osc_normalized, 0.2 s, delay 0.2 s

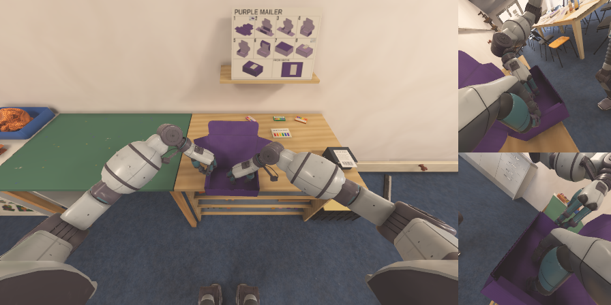R 515 -59 824, 9 1 -100, -2 100 1, 40, tips 21 29 154, 30 89 155, 6 88 154. L 522 110 902, 0 -2 -100, 3 100 -2, 0, tips 21 -49 153, 30 -64 154, 6 -62 153. Base. Head 0 50. Camera 102 0 1544, 64 0 -77, 0 -100 0

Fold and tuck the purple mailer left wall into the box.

[0.000, 0.000, 0.000, 0.000, 0.000, 0.000, 0.27, 0.000, 0.000, 0.000, -0.010, -0.003, 0.003, 0.000, 0.000, 0.000, 0.000, 0.000, 0.000, 0.000, 0.000, 0.000, 1.00, 0.000, 0.000, 0.000, 0.006, -0.014, -0.005, 0.000, 0.000, 0.000, 0.000, 0.000, 0.000, 0.000, 0.000]
